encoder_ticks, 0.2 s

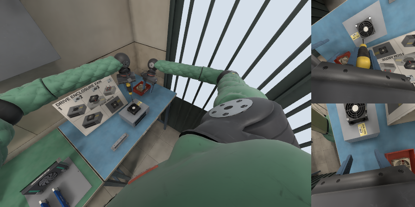R joints 38 64 -46 105 93 -82 -76, 680 -401 164, -11 41 -91, 96 28 1, 66. L joints 81 6 -89 94 80 -90 -115, 671 -248 264, 0 -1 -100, 39 92 -1, 29. Torso joints 874. Base. Head -38 50. Camera 126 -55 768, 50 -39 -77, -62 -79 0
2480,2778,1521,3240,3104,1110,1183,66,2967,2112,1039,3115,2961,1022,742,29,874,0,0,2048,1615,2616

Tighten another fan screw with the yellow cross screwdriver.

2479,2778,1520,3239,3104,1111,1183,66,2952,2109,1053,3114,2945,1008,1030,0,875,0,0,2048,1615,2616
